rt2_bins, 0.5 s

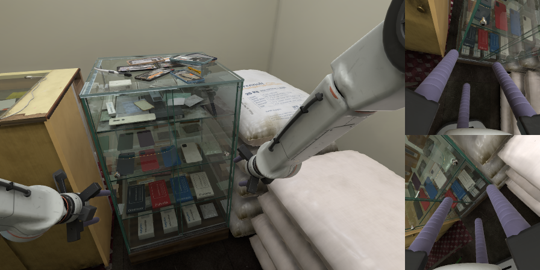R 654 -333 694, 69 -6 -72, -6 -100 3, 77. L 666 152 677, 68 -21 -70, 23 -85 47, 77. Camera 140 -26 1193, 82 -25 -52, -29 -96 0

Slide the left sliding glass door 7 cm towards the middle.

0 166 124 106 125 70 124 112 159 116 111 93 78 162 112
